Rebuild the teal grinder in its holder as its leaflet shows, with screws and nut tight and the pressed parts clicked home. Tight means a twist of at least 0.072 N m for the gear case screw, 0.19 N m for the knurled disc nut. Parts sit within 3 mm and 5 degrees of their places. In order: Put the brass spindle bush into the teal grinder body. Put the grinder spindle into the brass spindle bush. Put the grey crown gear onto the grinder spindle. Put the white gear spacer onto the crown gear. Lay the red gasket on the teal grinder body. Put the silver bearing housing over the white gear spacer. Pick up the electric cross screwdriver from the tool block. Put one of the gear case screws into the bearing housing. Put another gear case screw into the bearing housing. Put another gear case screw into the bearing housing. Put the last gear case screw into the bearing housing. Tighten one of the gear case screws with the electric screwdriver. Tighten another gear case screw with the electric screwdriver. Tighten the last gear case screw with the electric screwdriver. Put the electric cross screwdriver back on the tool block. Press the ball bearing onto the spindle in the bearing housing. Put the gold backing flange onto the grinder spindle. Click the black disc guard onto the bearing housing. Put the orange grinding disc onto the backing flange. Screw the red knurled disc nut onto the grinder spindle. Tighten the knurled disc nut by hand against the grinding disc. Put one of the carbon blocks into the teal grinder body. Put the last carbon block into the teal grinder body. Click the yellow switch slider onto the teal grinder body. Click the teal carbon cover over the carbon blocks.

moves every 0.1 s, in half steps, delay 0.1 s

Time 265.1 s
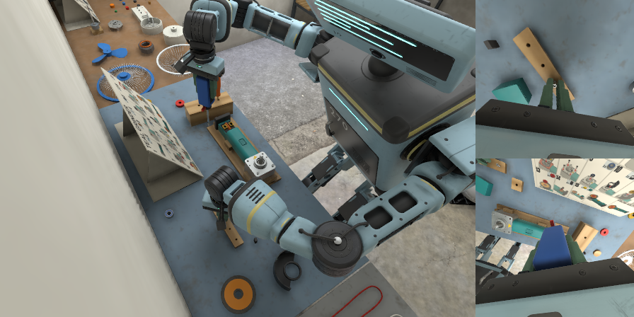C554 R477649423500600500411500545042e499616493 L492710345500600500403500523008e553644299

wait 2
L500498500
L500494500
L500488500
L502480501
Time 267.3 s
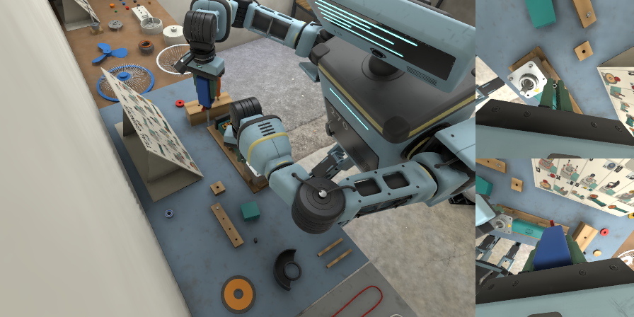C554 R477649423500600500411500545042e499616493 L508686387500600500403500523008e544632318

L523520533
L513522521
L507520508
L502516501
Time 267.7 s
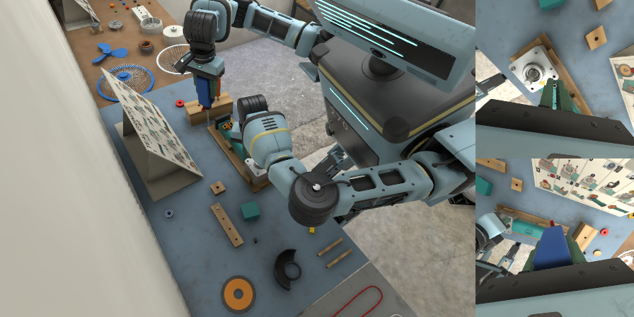C554 R477649423500600500411500545042e499616493 L512690393500600500403500523008e543634322

L500512500
L500508500
hold
hold
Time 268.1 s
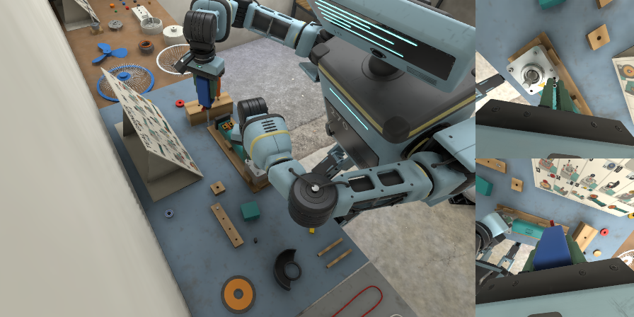C554 R477649423500600500411500545042e499616493 L512693393500600500403500523008e543635323

hold
L501500498
hold
L502502497
L500502496
L500502496
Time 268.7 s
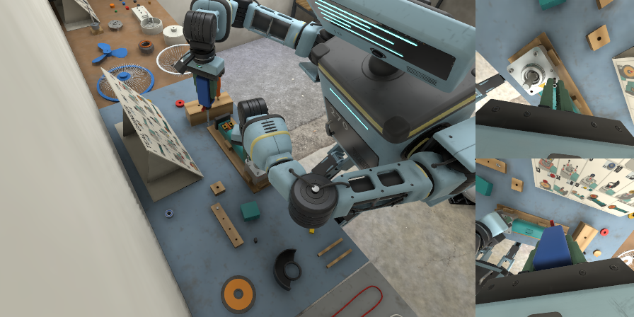C554 R477649423500600500411500545042e499616493 L512693393500600500403500523008e543636322

L502504497
L501504498
L500504500
L500504500
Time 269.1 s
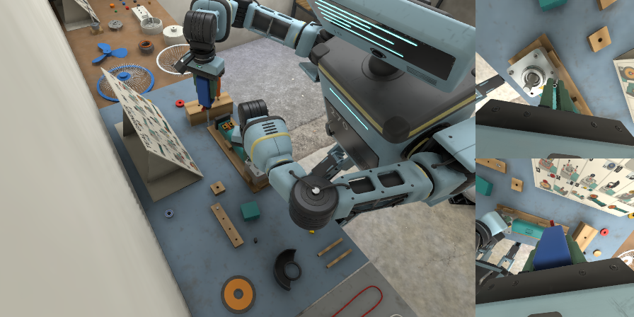C554 R477649423500600500411500545042e499616493 L512694392500600500403500523008e543636321

L500506500
L500506500
L500504500
L499504502
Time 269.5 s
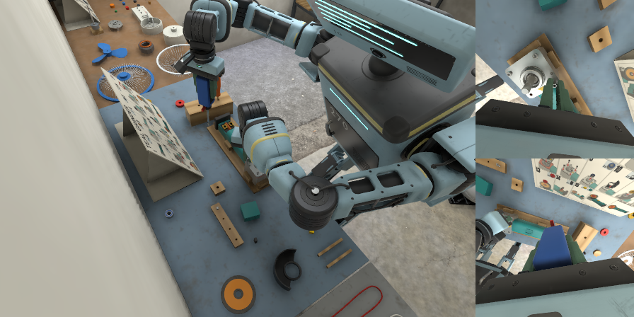C554 R477649423500600500411500545042e499616493 L512695392500600500403500523008e543637322

L499504502
L500506500
L500506500
L500504500
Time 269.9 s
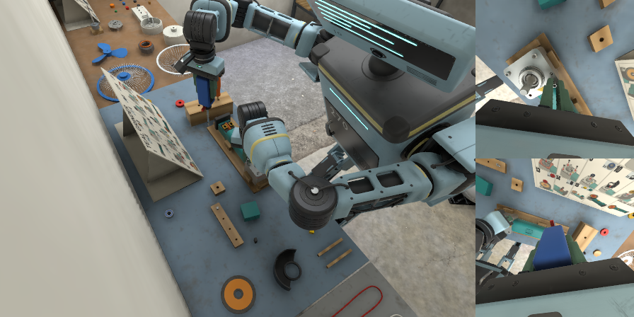C554 R477649423500600500411500545042e499616493 L512696392500600500403500523008e543637322

L500504500
hold
L501504498
hold
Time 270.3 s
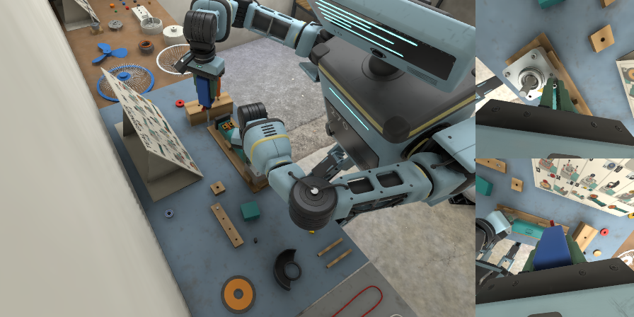C554 R477649423500600500411500545042e499616493 L512697393500600500403500523008e543638322

hold
hold
L500500500499500502507
hold
hold
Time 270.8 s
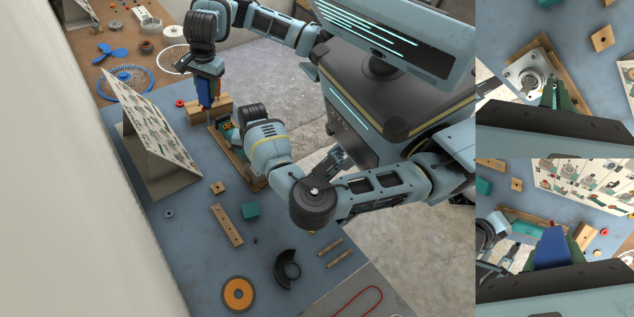C554 R477649423500600500411500545042e499616493 L512697393499600500403499523011e543638322

L500500500
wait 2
L500496500
L500492500
L497486496
